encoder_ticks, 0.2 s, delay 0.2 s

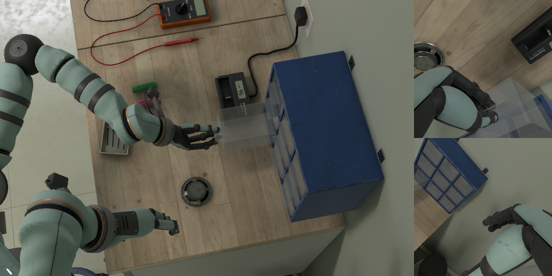R joints 168 35 -94 53 -108 126 -172, 440 15 484, 0 0 -100, 100 0 0, 81, tips 13 -10 103, 18 89 104, 3 89 105. L joints 87 90 -67 120 71 -56 -89, 621 288 145, 100 0 0, 0 26 97, 2, tips 13 -31 104, 18 -44 105, 4 -48 105. Torso joints 155. Camera 501 -209 1427, 7 35 -93, 98 -19 0
3961,2447,974,2651,820,3480,93,81,13,-10,103,18,89,104,3,89,105,3038,3075,1290,3410,2859,1415,1038,2,13,-31,104,18,-44,105,4,-48,105,155

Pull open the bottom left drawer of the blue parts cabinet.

3961,2447,974,2651,820,3480,93,81,13,-10,103,18,89,104,3,89,105,3049,3107,1294,3462,2902,1365,1092,11,13,-28,104,18,-50,105,4,-51,105,155
